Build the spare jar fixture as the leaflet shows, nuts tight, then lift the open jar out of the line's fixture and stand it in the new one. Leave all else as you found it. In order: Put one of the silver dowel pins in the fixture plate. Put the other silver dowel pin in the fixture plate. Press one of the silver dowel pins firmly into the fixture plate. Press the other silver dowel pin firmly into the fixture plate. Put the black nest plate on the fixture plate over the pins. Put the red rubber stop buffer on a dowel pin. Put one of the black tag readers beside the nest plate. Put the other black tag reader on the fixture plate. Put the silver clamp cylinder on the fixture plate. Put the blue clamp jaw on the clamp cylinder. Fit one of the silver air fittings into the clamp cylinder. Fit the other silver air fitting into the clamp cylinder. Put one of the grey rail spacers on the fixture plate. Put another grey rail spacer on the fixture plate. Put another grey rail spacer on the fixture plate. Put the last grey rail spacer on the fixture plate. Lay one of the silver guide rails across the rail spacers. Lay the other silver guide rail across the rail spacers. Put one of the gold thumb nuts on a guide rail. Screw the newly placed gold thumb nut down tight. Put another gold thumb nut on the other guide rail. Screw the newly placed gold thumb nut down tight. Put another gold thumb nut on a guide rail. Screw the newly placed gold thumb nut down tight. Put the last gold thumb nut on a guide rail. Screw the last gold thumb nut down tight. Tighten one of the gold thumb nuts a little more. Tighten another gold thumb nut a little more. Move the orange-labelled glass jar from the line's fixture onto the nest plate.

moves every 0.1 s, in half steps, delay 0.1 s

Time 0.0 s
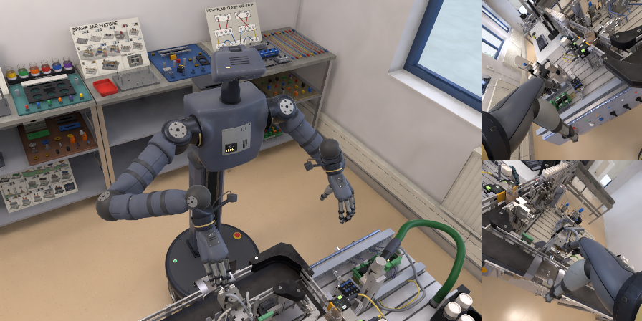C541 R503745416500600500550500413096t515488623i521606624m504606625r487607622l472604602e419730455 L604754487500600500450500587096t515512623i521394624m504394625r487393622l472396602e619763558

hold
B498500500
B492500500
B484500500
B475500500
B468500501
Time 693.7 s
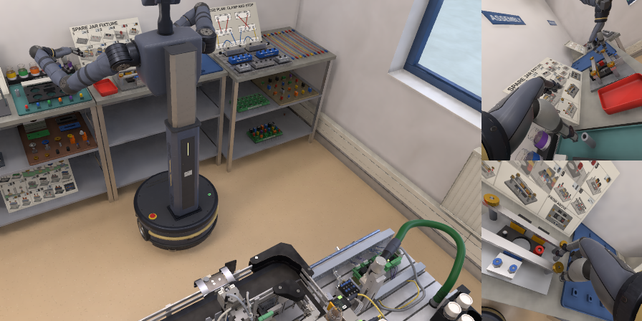C541 R390789787499600500455500589002t500535625i530560625m506545569r490542562l478541556e461705808 L287775760533586538444550434096t515512623i521394624m504394625r487393622l472396602e310760675

Rt510506500i495492498
hold
Rt509505500i495494498
Rt510505499i494494498
Rt511505498i493494497
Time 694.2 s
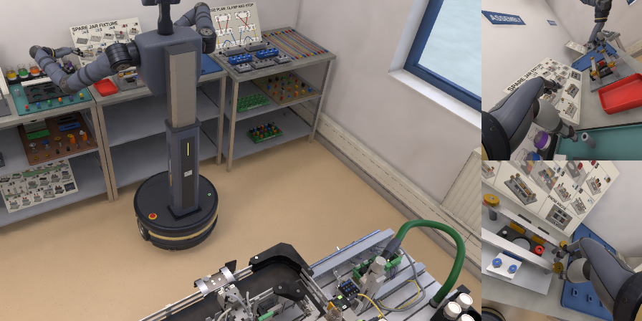C541 R390789787499600500455500589004t504534625i526561626m506545569r490542562l478541556e461705808 L287775760533586538444550434096t515512623i521394624m504394625r487393622l472396602e310760675

Rt511506498i493493497
Rt511508497i493492497
Rt510509497i494491497
Rt509510497
Rt505500500i498501500
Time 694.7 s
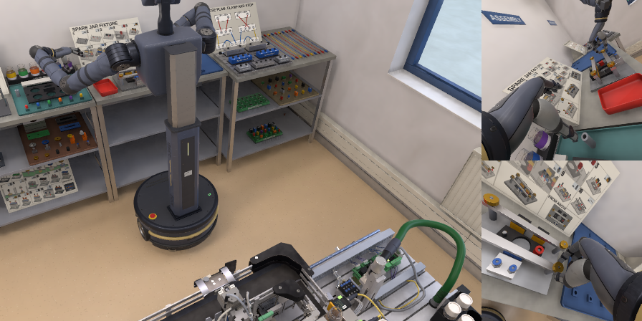C541 R390789787499600500455500589010t514529625i515564625m506545569r490542562l478541556e461705808 L287775760533586538444550434096t515512623i521394624m504394625r487393622l472396602e310760675

Rt503497500i500504500
Rt502496500i499505500
Rt498497500i502504500
Rt491499500i508501500
Rt485504500i514496500
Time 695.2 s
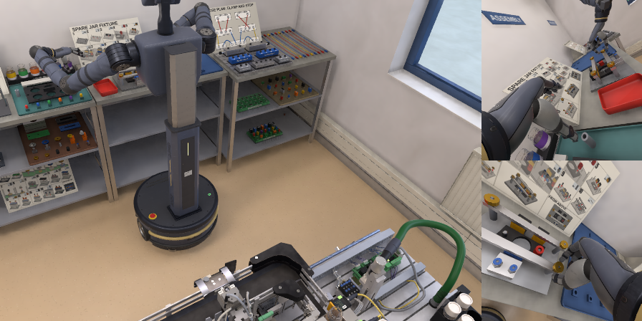C541 R390789787499600500455500589017t514525625i517569626m506545569r490542562l478541556e461705808 L287775760533586538444550434096t515512623i521394624m504394625r487393622l472396602e310760675

Rt484507500i514493500
Rt491509499i509492499
Rt500510500i501491499
Rt506511499i495490498
Rt508510499i493490498
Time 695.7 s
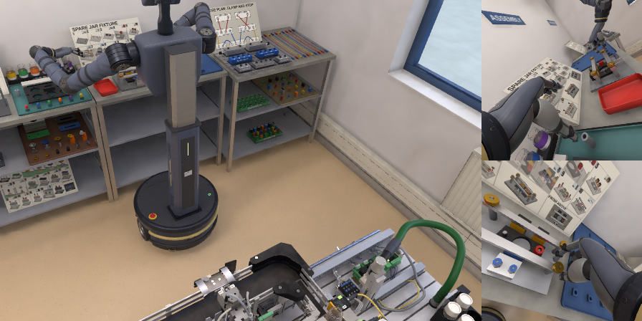C541 R390789787499600500455500589002t501535625i530559625m506545569r490542562l478541556e461705808 L287775760533586538444550434096t515512623i521394624m504394625r487393622l472396602e310760675

Rt509506499i495493498
Ri495493498
Rt510505499i495494497
Rt510506499i494494497
Rt511506498i494494497
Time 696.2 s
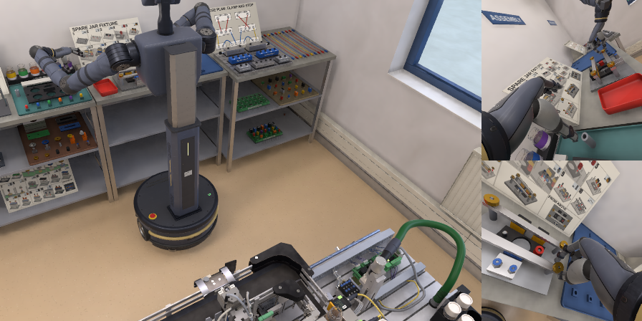C541 R390789787499600500455500589006t505533625i525562626m506545569r490542562l478541556e461705808 L287775760533586538444550434096t515512623i521394624m504394625r487393622l472396602e310760675

Rt511507497i493493497
Rt511508497i494492497
Rt510510497
Ri498491498
Rt503499500i498502500
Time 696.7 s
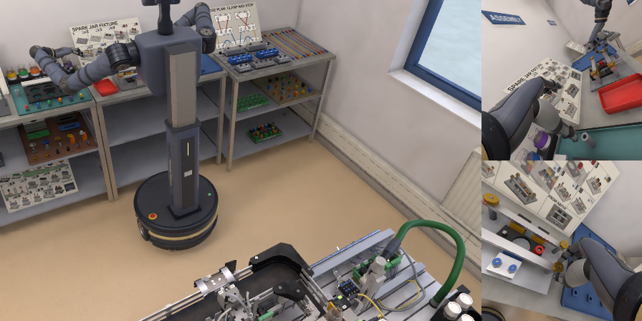C541 R390789787499600500455500589010t515529625i516564625m506545569r490542562l478541556e461706808 L287775760533586538444550434096t515512623i521394624m504394625r487393622l472396602e310760675

Rt502496500i498505500
R498500499t500496500i500505500
Rt494498500i505503500
Rt487502500i512498500
Rt483506500i515494500
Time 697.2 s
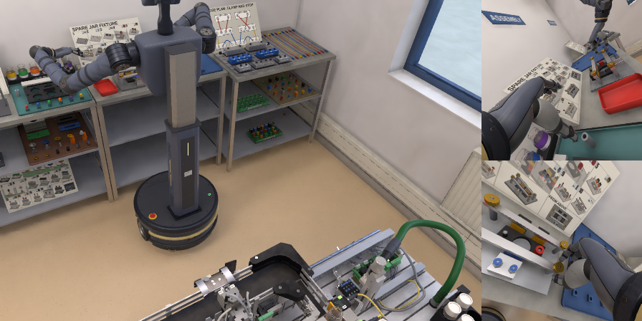C541 R390789787499600500455500589016t511526625i520569626m506545569r490542562l478541556e461706808 L287775760533586538444550434096t515512623i521394624m504394625r487393622l472396602e310760675

Rt488508500i512492500
Rt496509499i504492499
Rt505511499i497490498
Rt508511499i493489497
Rt509506500i495493498
